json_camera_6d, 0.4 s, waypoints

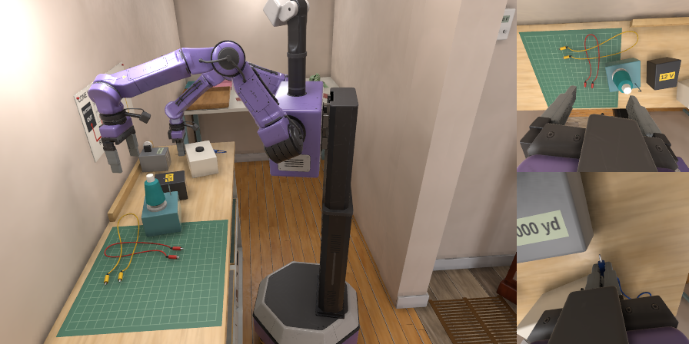R -366 -93 1651, 4 87 50, -4 -49 87, 10. L -395 -35 1030, 5 87 50, 18 -50 85, 94. Base. Camera 770, -5 -87 -50
{"right": {"position": [-0.366, -0.093, 1.651], "rotation": [-0.998, 0.059, -0.014, -0.041, -0.494, 0.869], "gripper": 0.010}, "left": {"position": [-0.395, -0.035, 1.030], "rotation": [-0.983, -0.045, 0.180, 0.178, -0.498, 0.849], "gripper": 0.094}, "base": [0.000, 0.000, 0.000]}

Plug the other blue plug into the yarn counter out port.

{"right": {"position": [-0.381, -0.088, 1.645], "rotation": [-0.998, 0.064, -0.011, -0.042, -0.495, 0.868], "gripper": 0.001}, "left": {"position": [-0.395, -0.036, 1.030], "rotation": [-0.983, -0.046, 0.180, 0.179, -0.498, 0.849], "gripper": 0.094}, "base": [0.000, 0.000, 0.000]}
